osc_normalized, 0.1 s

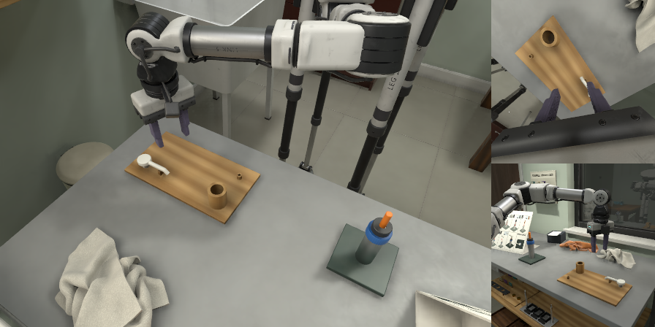R 711 -142 168, -1 1 -100, 95 -30 -1, 52. Base. Camera 1050 299 678, -54 -39 -75, -59 80 1

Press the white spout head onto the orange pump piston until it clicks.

[0.027, -0.137, -0.032, 0.002, 0.003, 0.111, 0.06, 0.000, 0.000, 0.000]
